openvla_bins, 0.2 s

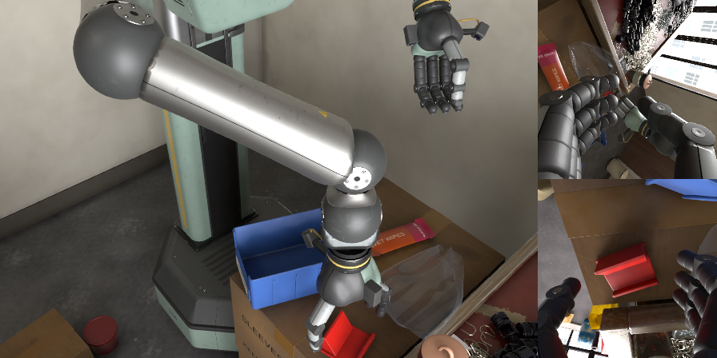R 117 220 761, 6 76 64, 78 -44 44, 99, tips 0 -59 145, 23 57 146, 0 57 147, -23 58 147. L 296 -130 802, 14 98 -13, 12 -15 -98, 20, tips 0 20 145, 23 -18 147, 0 -18 146, -23 -17 146. Camera 711, -1 -74 -67

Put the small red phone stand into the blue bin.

129 138 136 128 128 128 201 128 128 128 128 128 128 128 128 128 128 128 128 128 128 128 128 128 128 40 128 128 128 128 128 128 128 128 128 128 128 128
